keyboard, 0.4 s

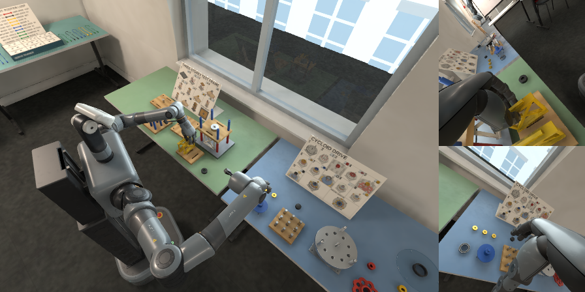R 177 902 473, 0 100 0, 85 0 52, 96, tips 17 -13 122, 29 106 123, 6 107 125, -18 107 121. L -158 1078 910, 0 100 0, -75 0 66, 11, tips 17 -33 123, 25 -61 125, 6 -60 125, -13 -40 63. Base. Camera 1207, 2 78 63, 100 -3 0

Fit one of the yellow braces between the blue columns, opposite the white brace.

L> d27 r82 s1 q8 x11 middle 0 0 -1 ring 0 0 -3
